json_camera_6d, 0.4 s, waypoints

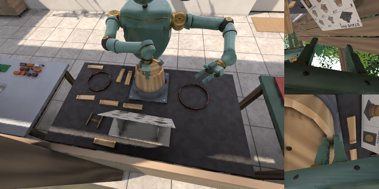R 34 -119 896, 3 62 78, -17 78 -61, 11. L 347 -94 816, -82 57 1, 35 51 -79, 56. Base. Camera 943, -6 -52 -85
{"right": {"position": [0.034, -0.119, 0.896], "rotation": [0.985, 0.110, -0.131, -0.167, 0.778, -0.606], "gripper": 0.011}, "left": {"position": [0.347, -0.094, 0.816], "rotation": [0.455, 0.641, 0.618, 0.347, 0.511, -0.786], "gripper": 0.056}, "base": [0.000, 0.000, 0.000]}

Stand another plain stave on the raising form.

{"right": {"position": [0.035, -0.119, 0.897], "rotation": [0.985, 0.110, -0.131, -0.167, 0.778, -0.606], "gripper": 0.023}, "left": {"position": [0.347, -0.094, 0.816], "rotation": [0.455, 0.641, 0.618, 0.347, 0.511, -0.786], "gripper": 0.056}, "base": [0.000, 0.000, 0.000]}
